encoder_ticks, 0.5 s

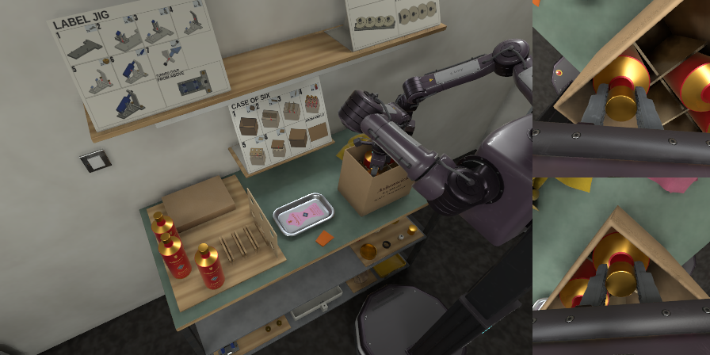R joints 106 15 -127 84 -58 19 24, 533 -90 226, -1 0 -100, -70 -71 0, 31. L joints 110 20 -128 106 -55 10 38, 445 87 225, 1 0 -100, 71 -71 0, 32. Torso joints 927. Base. Camera -186 831 1214, 61 -27 -75, -45 -89 -4
3250,2214,598,3000,1387,2259,2320,31,3303,2270,589,3250,1418,2160,2480,32,927,0,0,2048

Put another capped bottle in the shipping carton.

3249,2213,598,2997,1387,2261,2319,46,3300,2269,588,3243,1418,2168,2475,44,927,0,0,2048
